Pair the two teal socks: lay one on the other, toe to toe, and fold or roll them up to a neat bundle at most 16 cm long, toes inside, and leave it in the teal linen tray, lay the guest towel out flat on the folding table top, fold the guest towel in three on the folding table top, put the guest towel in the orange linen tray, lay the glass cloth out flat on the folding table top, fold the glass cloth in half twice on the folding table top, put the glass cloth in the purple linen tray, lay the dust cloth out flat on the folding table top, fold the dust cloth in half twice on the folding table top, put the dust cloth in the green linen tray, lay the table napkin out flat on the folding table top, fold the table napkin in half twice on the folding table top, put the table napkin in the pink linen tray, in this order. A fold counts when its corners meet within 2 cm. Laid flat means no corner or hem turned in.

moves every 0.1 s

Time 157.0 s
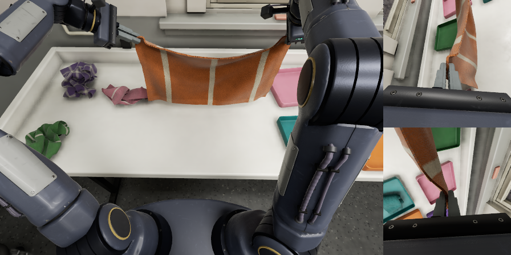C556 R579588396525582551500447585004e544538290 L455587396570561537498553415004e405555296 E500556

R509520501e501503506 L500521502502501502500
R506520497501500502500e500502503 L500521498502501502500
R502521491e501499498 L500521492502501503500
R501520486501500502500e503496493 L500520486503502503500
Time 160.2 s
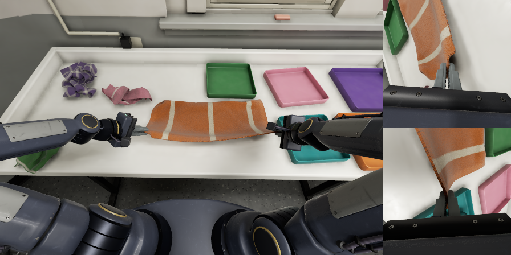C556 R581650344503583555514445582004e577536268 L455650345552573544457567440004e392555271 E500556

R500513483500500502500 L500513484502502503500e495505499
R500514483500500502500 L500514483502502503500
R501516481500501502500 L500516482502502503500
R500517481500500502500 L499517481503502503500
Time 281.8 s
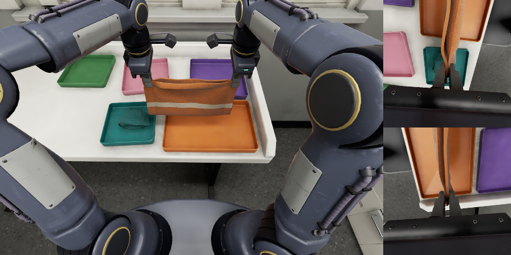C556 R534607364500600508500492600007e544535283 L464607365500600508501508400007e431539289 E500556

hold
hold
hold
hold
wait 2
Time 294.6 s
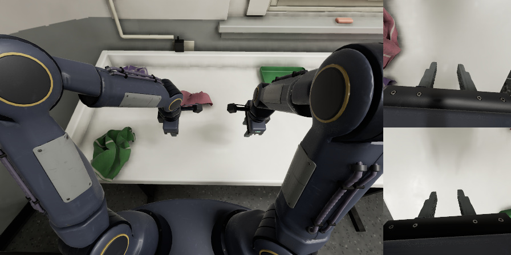C556 R552650348500598518501482598040e545535284 L482650349500598517499517402040e442540295 E500556

hold
hold
L495497506501504501500
L489494513502508502505
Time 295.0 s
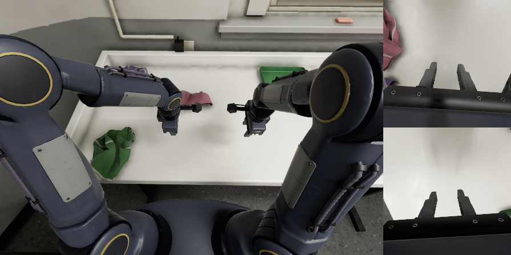C556 R552650348500598518501482598040e545535284 L481649351500598518495518402040e441541295 E500556

L483491521504513504500
L480489525504516505503
L478489529505517505500
L478491530505517505500
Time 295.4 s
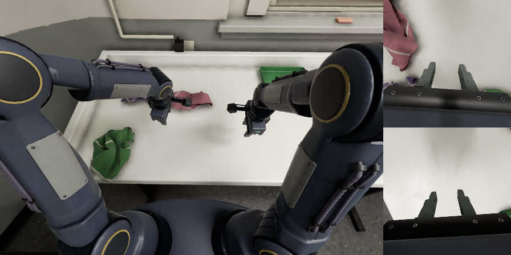C556 R552650348500598518501482598040e545535284 L474646360498597523475522406045e437542296 E500556

L479493529505517506500
L479495529505517506500
L481497528505517506500
L481498528505517506500
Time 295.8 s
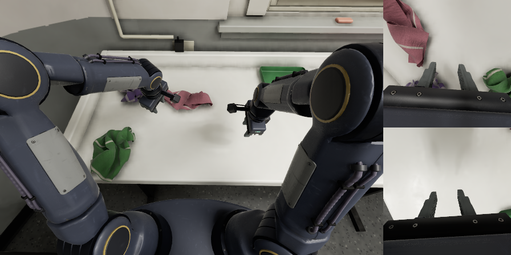C556 R552650348500598518501482598040e545535284 L465644372497595530451525416043e433544299 E500556

L482498528505516507500
L481498529506516508505
L482499529506516508500
L482499528506516508500
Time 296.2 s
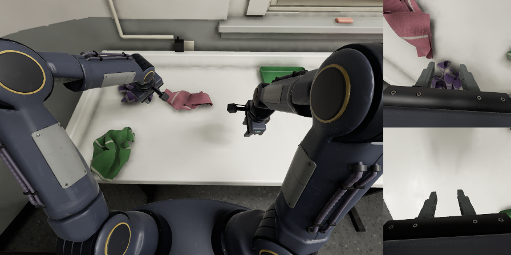C556 R552650348500598518501482598040e545535284 L456644386495592539428523435048e430547303 E500556

L484499528506516507497
L484499528505516507500
L485500530505516508500
L486499531506516508500
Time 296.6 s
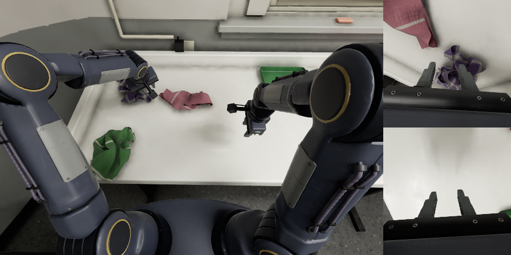C556 R552650348500598518501482598040e545535284 L450644398495588547413518455045e427552308 E500556

L488500532506516508500
L488502534506516509500
L489505535506515509500
L490508536506515510504
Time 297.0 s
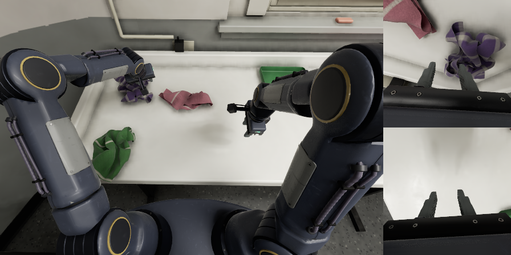C556 R552650348500598518501482598040e545535284 L446645411495584554404511474045e425559314 E500556

L491511537506515510500
L493513536505514509500
L494511529504511507500
L497507520503508505497
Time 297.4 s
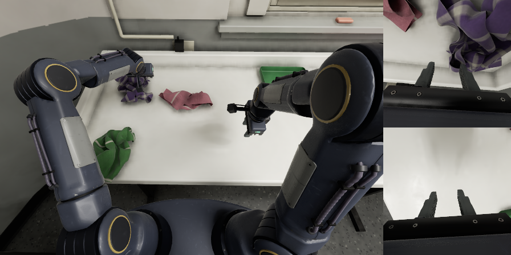C556 R552650348500598518501482598040e546535283 L442651427496580560400498496049e424569322 E500556

L498503510503505503500
L500500503
hold
hold
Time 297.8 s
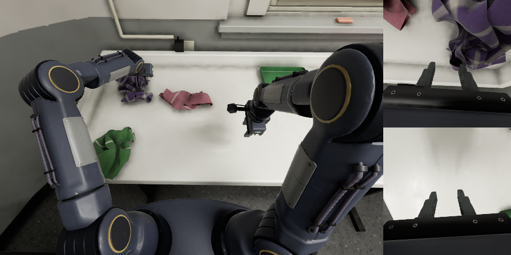C556 R552650348500598518501482598040e546535284 L442651429496579562400497498046e424572324 E500556

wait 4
L501499499
hold
L501499499
hold
hold
L497498490497500500500
L493497481495500500500
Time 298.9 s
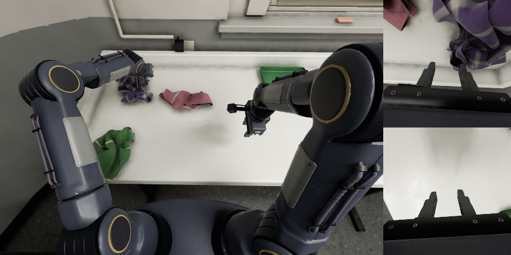C556 R552650348500598518501482598040e545535283 L442651427496580560400497498046e423571323 E500556

L488496471492500500500
L485497464490500500500
L483496460489500500500
L484496460489500500500
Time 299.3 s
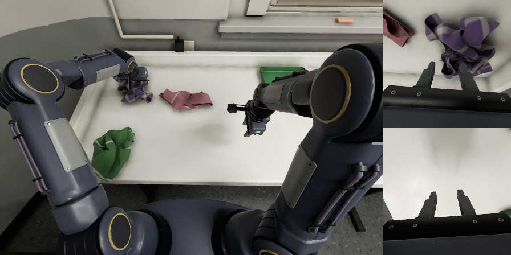C556 R552650348500598518501482598040e546535284 L436650414496587550400496499046e417565316 E500556

L484496460489499500500
L485496462489499500500
L487496469491500500500
L492497478493500500500
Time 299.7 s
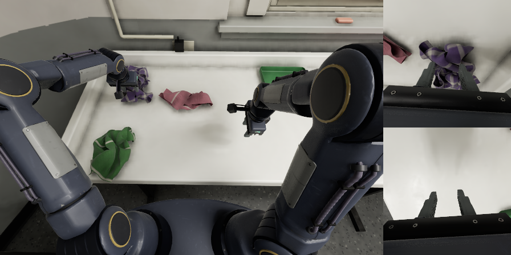C556 R552650348500598518501482598040e546535284 L430648399496593537400496499046e413560309 E500556

L496499488496500500500
L499499496
hold
hold
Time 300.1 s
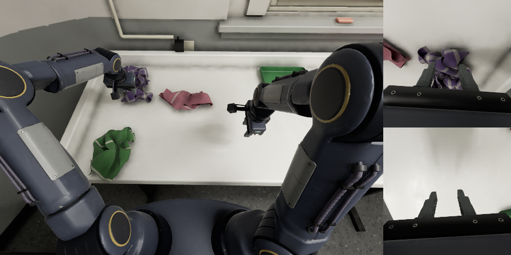C556 R552650348500598518501482598040e546535284 L429648397496594534400496499046e412560308 E500556

L502502497499496499500
L504504494497491498503
L506507492496487496500
L507508492495484496500
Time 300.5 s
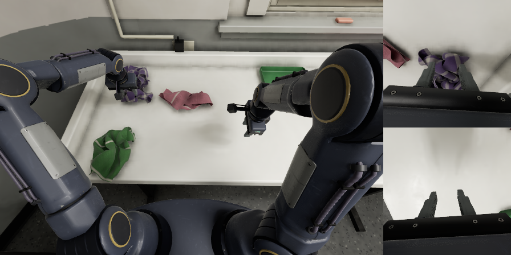C556 R552650348500598518501482598040e545535284 L430650395496595530401499488046e413560309 E500556

L507509492494483496500
L508509494494483495494
L507509494495482495500
L507509494495482496500
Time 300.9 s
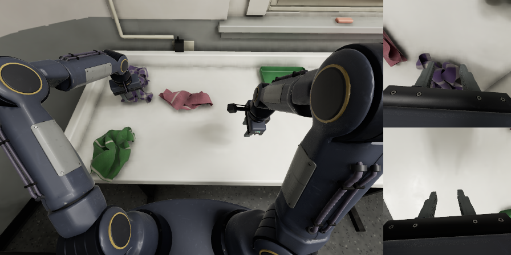C556 R552650348500598518501482598040e546535284 L433654392496598521407504464049e416562312 E500556

L507509495494482496504
L508510497494482495500
L507510498495483495500
L507510498495483496500
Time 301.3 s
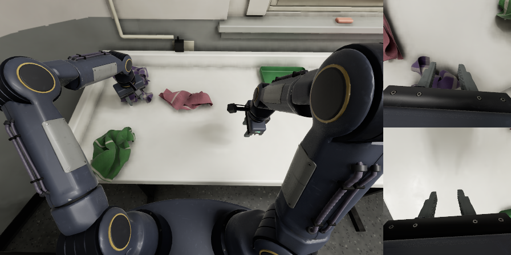C556 R552650348500598518501482598040e546535284 L436659391498599512420506441043e418565316 E500556

L506509499495482498500
L507509500495481499500
L507509501496481499500
L506509502496482499500
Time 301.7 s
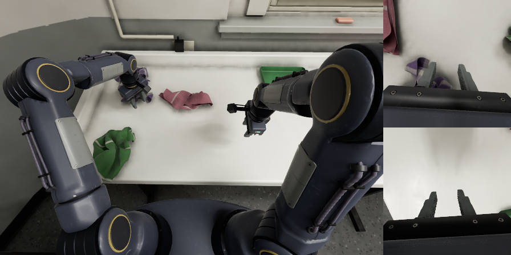C556 R552650348500598518501482598040e545535284 L438663392498600505438503421043e422568321 E500556

L506510504496482499500
L507511505496482499500
L507513507497484499500
L506514509498487500500
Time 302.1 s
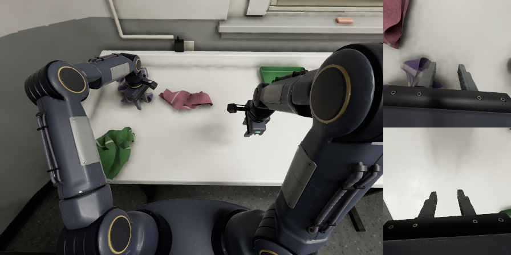C556 R552650348500598518501482598040e545535284 L441668394499600499460499408043e426574326 E500556

L506511508499492500500
L504508506
L501503502500500500500
hold
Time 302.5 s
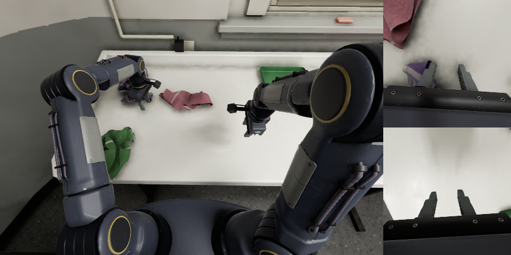C556 R552650348500598518501482598040e545535284 L442671397500600498467498406043e428578329 E500556

hold
L500500499
hold
L500501499
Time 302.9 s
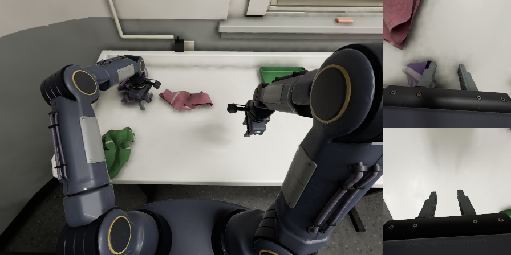C556 R552650348500598518501482598040e545535284 L442672397500600498466498406043e428578329 E500556

L500502499
L500502499
L500503499
hold
L500502498
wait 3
L499502496
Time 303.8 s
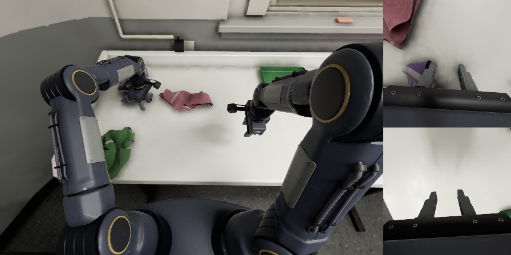C556 R552650348500598518501482598040e545535284 L442672397500600499466499406043e428578329 E500556

L499501492498500501500
L498501488
L498501485
L497501482
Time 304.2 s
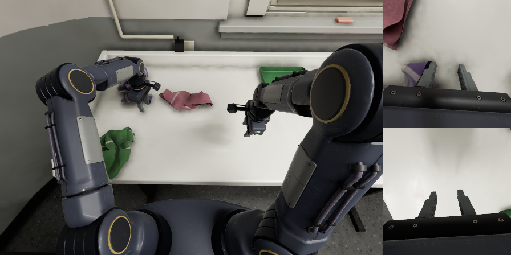C556 R552650348500598518501482598040e545535284 L442672394499600498467497406043e427576327 E500556

L497501481
L497501481
L497500481
L497501482
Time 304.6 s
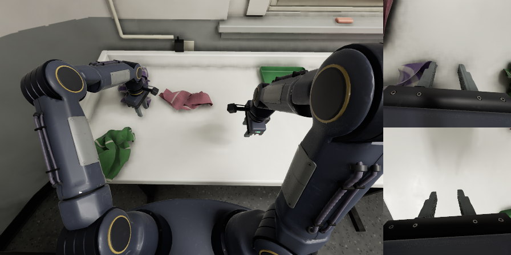C556 R552650348500598518501482598040e545535284 L441672388499600498466497406043e425571324 E500556

L497501482
L498500483
L498500485
L498501489
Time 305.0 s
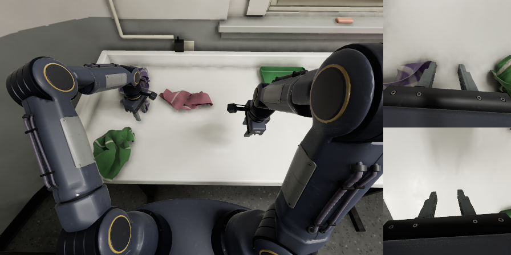C556 R552650348500598518501482598040e545535284 L440672381499600497466497406043e423567321 E500556

L499501491
L499501494
hold
hold
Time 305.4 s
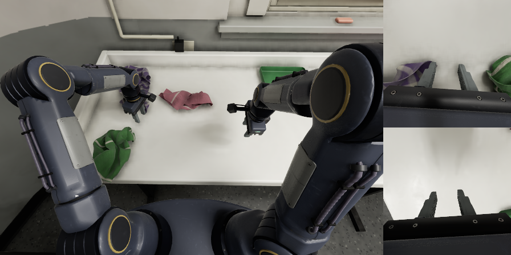C556 R552650348500598518501482598040e545535284 L439672379499600497466497406043e423566320 E500556

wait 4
L500497499500500500500
L500494499
L501490501501500499500
L502489504502500499505
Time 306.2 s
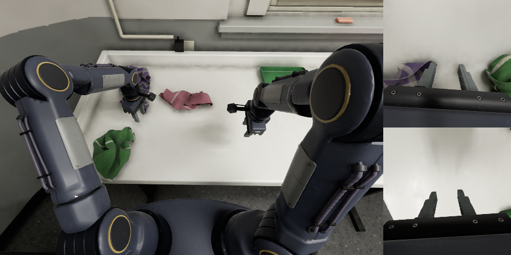C556 R552650348500598518501482598040e545535284 L439670379500600498466498406043e422565319 E500556

L504490508502500499500
L506492511502500499503
L505495511
L503497509502500500500
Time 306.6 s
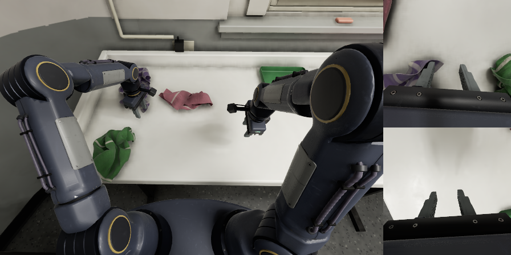C556 R552650348500598518501482598040e545535284 L441667383501600500466500406048e423565319 E500556

L502499505
L501499501
hold
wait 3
L500500499500497500503
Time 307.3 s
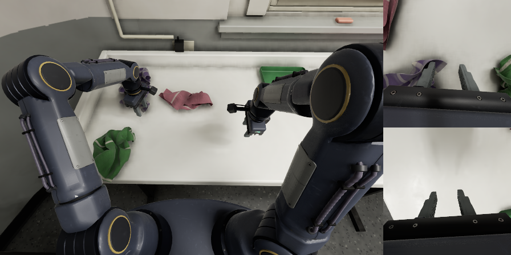C556 R552650348500598518501482598040e545535284 L441667385501600501466502406046e424566320 E500556

L500502500500493500495
L500504500501489499500
L500506500501487499500
L500507500501489500495
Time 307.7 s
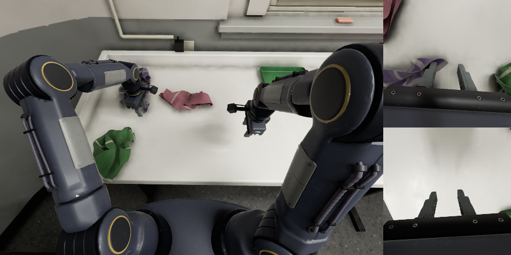C556 R552650348500598518501482598040e545535284 L441668385501600502477502403041e424566320 E500556

L501508501501493500500
L501506501
L500505501
hold
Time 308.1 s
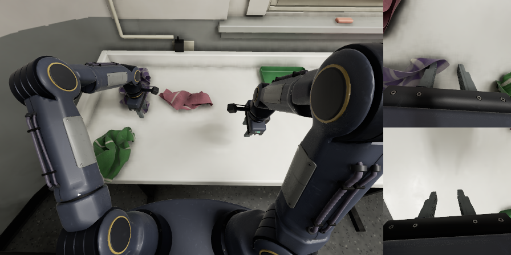C556 R552650348500598518501482598040e545535284 L441671386501600503486503401040e425568321 E500556

hold
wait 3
L501501499
hold
L500502499
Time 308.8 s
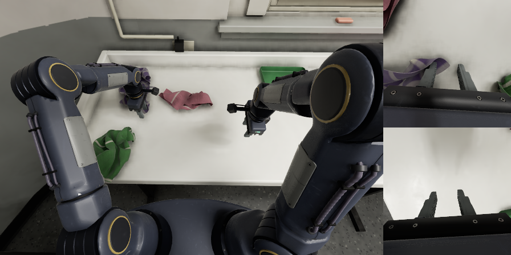C556 R552650348500598518501482598040e545535284 L441672386501600503486503401040e425568322 E500556

L500502499
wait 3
L500501499500499500494
L500501500
L501501502500499501492
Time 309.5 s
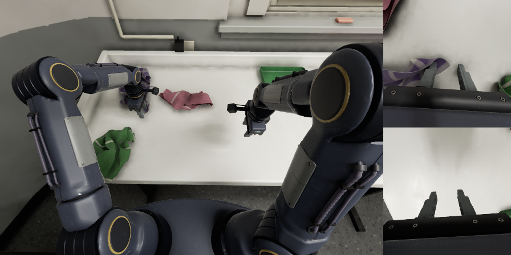C556 R552650348500598518501482598040e545535284 L441672386501600503487503401040e425568322 E500556

L501501503
L501501503501500500500
L500501502501500500492
L500501502501500500500
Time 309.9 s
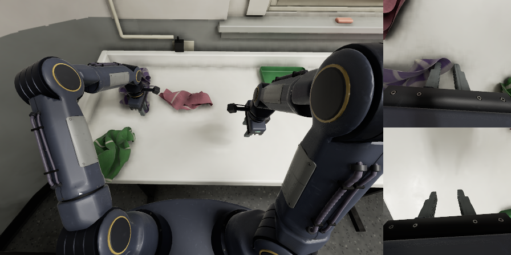C556 R552650348500598518501482598040e545535284 L442672388500600504487504401024e426569322 E500556

L500501502501500500493
L500501502
L499501502502500500495
L500501502
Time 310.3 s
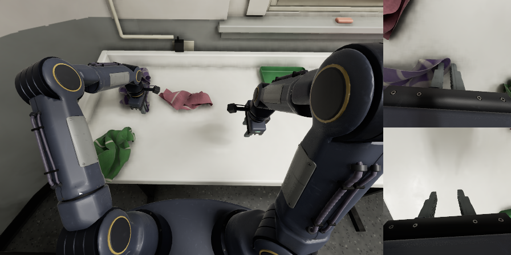C556 R552650348500598518501482598040e545535284 L442672389501600506487506401012e426569323 E500556

L500502501502499500496
L500501502502499500500
L499501501502500500497
L499501501
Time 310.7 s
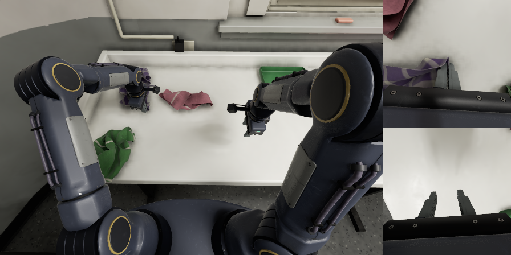C556 R552650348500598518501482598040e545535284 L442672390501600509487509401002e426568322 E500556

L499501500500500500500
hold
L499501500500500500497
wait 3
L500502499
hold
hold
